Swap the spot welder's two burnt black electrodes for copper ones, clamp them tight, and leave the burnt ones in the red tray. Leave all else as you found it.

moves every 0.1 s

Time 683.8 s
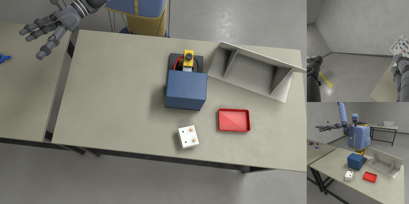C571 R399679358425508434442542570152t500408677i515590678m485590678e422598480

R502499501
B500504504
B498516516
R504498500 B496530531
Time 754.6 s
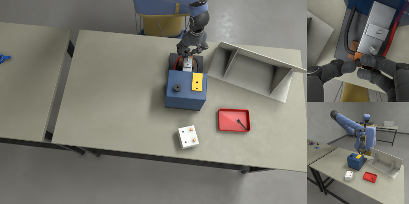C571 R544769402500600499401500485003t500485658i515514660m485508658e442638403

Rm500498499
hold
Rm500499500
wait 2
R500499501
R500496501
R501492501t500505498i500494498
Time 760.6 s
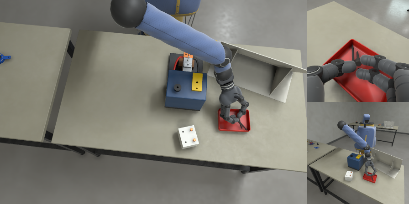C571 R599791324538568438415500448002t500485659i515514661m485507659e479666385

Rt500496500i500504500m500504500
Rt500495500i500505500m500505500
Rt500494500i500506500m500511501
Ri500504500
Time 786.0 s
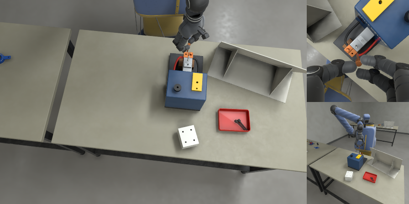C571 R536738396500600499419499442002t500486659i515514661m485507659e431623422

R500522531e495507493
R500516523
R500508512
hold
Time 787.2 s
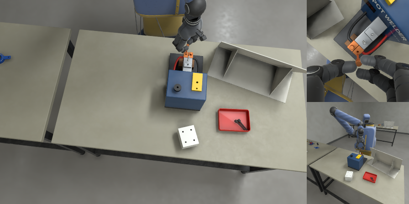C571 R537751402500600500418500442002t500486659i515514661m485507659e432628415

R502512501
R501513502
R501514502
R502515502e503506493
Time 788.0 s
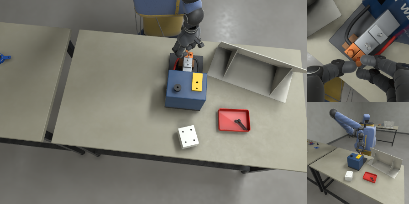C571 R537765402500600500418500442002t500486659i515514661m485507659e436634408

R501511502
R501507502t500502499i500496498
Rt500501500i500498499
R501500501t500499500i500501500m500501500
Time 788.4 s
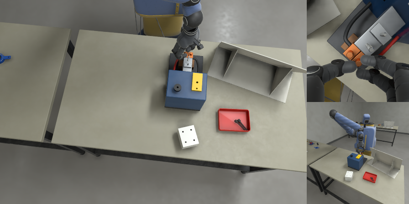C571 R537768402500600500418500442002t500486659i515514661m485507659e437636406

Rt500498500i500502500m500503500
Rt500496500i500504500m500504500
Rt500495500i500505500m500505500
Rt500495500i500506500m500509501
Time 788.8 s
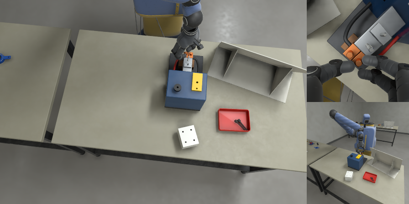C571 R537768402500600500418500442011t500482659i515518661m485512659e437636406

Ri500505500
Ri500502500
Ri500500499m500503500
hold
Ri500498500
Ri500498500
hold
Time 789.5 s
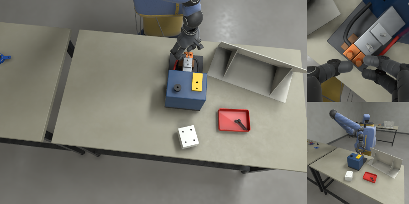C571 R537768402500600500418500442018t500479659i515520660m485519660e436636406

hold
R501493501
R501486501t500496500i500504500m500504500
R501478500t500487501i500513500m500513500e495489511
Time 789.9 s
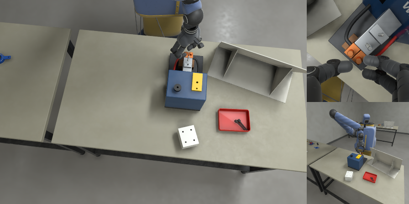C571 R537765402500600500419500442022t500477659i515521660m485521660e436635407

R502474499500501500500t500485501i500516501m500516501
R503473494500503500500m500512502
R504475487500506500500i500506501
R506480478500510500500
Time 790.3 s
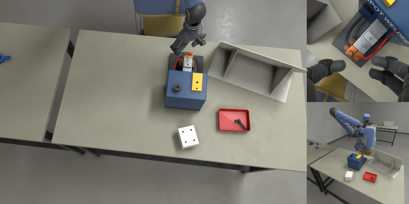C571 R538754398501600500415500447049t500464660i515535661m485535662e434630412

R508486472500514501500m500501500
R509491467500516501500e511502496
R509493465500517500500e511503495
R509494464499517500500
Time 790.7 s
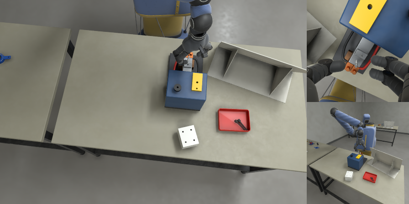C571 R542750383500600501405500470049t500463660i515535661m485535662e438631411

R509494464499518500500
R510494464499518500500
R510494464499517500500
R509494467499516500500
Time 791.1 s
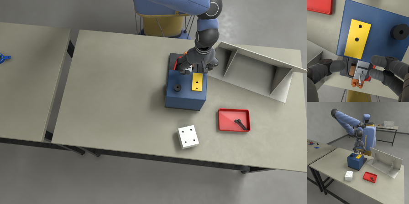C571 R545748367500600501400500495049t500463660i515535661m485535662e444634407

R508495470499514500500
R506496477499511500500
R505496484499508500500
R503497493499505500500
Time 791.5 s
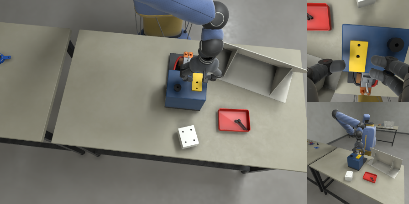C571 R547747357500600501401500511049t500463660i515535661m485535662e448636404

hold
R501499501
hold
R501500501
R501506501
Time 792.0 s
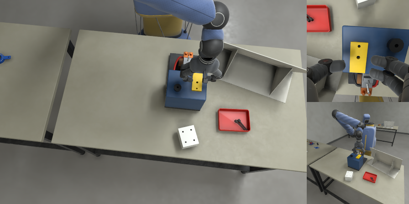C571 R547747357500600500401500511049t500463660i515535661m485535662e448636404

R501511501e503504496
R500515500e503506495
R501515501e501509492
R501514501
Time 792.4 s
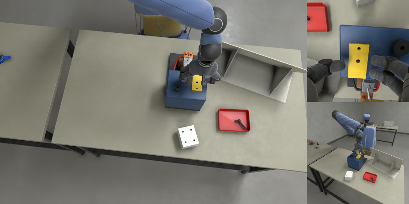C571 R547753357500600500401500511049t500463660i515535661m485535662e449638402

R501511501
R500508501
R501505501
hold
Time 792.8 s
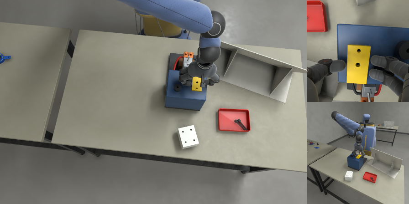C571 R547757357500600500401500511049t500463660i515535661m485535661e449640400

Rt500505499i500495499m500495499
R501502501
hold
Ri500495500m500495500
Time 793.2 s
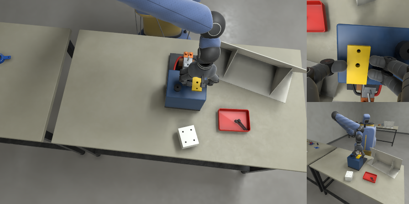C571 R547757357500600500401500511042t500467659i515531660m485531660e449640400

Rt500503499i500499500m500499500
Rt500505498i500498499m500498499
Rt500507498i500497499m500497499
Rt500507498
Ri500496499
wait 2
R501497504
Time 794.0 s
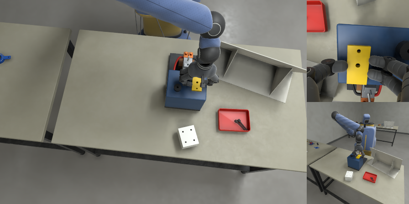C571 R547757357500600500401500511039t500469659i515531659m485531659e449641400

R500493509
R498490518
R495490527
R492493538
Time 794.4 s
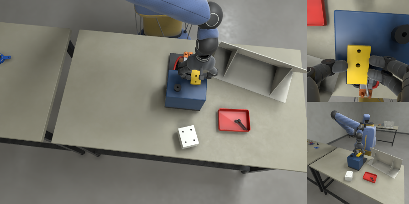C571 R545754366501600500401501511039t500469659i515531660m485531660e445638402

R491496546500500501500
R491499549e484494508
R492501547e485495507
R494503539e487499503
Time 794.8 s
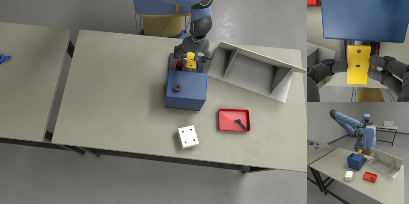C571 R541754386500600499401500511039t500469659i515531660m485531660e438636406

R495504529e491502500
R498505518e495504498
R500505509e497504497
hold
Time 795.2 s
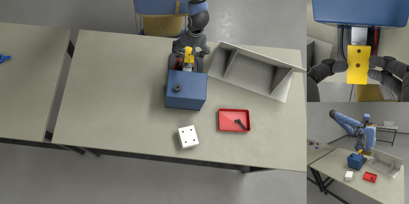C571 R540756392500600500401500511039t500469659i515531660m485531660e436636406

hold
R500499501
hold
R501500501
